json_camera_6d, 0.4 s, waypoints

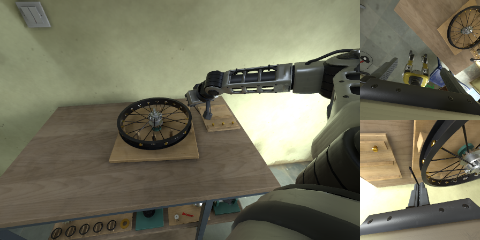R 56 -70 685, -25 21 94, -93 23 -30, 2. L -266 -107 123, 0 78 63, 77 -40 49, 110. Base. Head -39 39. Camera 504, 0 -78 -63
{"right": {"position": [0.056, -0.070, 0.685], "rotation": [0.280, 0.951, -0.132, -0.926, 0.231, -0.300], "gripper": 0.002}, "left": {"position": [-0.266, -0.107, 0.123], "rotation": [-0.635, -0.486, 0.600, 0.772, -0.400, 0.493], "gripper": 0.110}, "base": [0.000, 0.000, 0.000], "head": [-0.686, 0.681]}

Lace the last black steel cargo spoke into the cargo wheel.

{"right": {"position": [-0.023, -0.028, 0.620], "rotation": [0.406, 0.914, -0.009, -0.817, 0.358, -0.452], "gripper": 0.000}, "left": {"position": [-0.266, -0.107, 0.123], "rotation": [-0.635, -0.487, 0.600, 0.772, -0.400, 0.493], "gripper": 0.110}, "base": [0.000, 0.000, 0.000], "head": [-0.684, 0.680]}
